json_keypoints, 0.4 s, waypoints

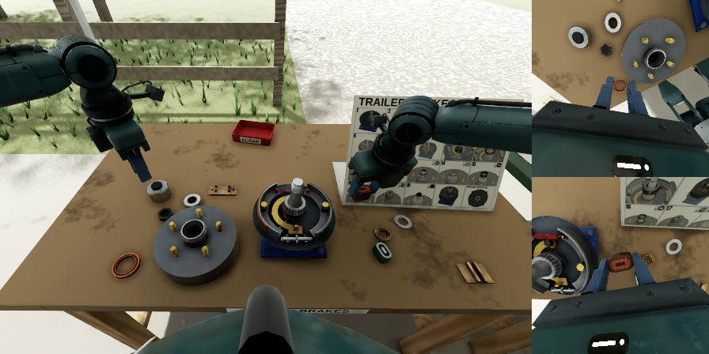R 483 -224 937, 20 5 -98, 21 -98 0, 41. L 464 253 1014, 0 0 -100, -75 -66 0, 25. Base. Head 0 44. Camera 111 0 1338, 72 0 -70, 0 -100 0
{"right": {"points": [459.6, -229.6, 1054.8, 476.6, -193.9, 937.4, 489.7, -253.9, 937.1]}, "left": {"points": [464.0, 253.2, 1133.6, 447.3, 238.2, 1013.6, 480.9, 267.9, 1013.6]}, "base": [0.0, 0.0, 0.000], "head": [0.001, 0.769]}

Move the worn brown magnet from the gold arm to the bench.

{"right": {"points": [476.1, -258.9, 978.4, 494.7, -229.0, 861.0, 505.5, -277.7, 860.9]}, "left": {"points": [464.3, 253.6, 1133.8, 447.3, 238.6, 1013.8, 481.0, 268.3, 1013.8]}, "base": [0.1, 0.1, 0.000]}
